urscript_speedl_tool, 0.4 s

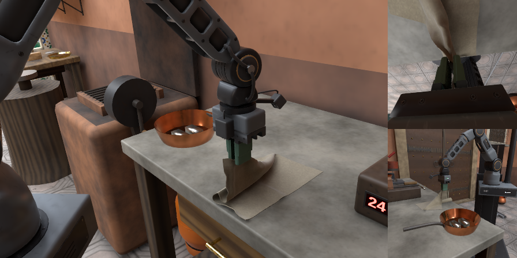R 65 347 628, 0 100 0, 63 0 -78, 8. Camera 452, -3 41 91, 100 8 0

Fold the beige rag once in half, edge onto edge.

speedl(in_tool([-0.004, -0.127, -0.044, 0.00, 0.00, 0.01]), a=5)
rq_move(236)
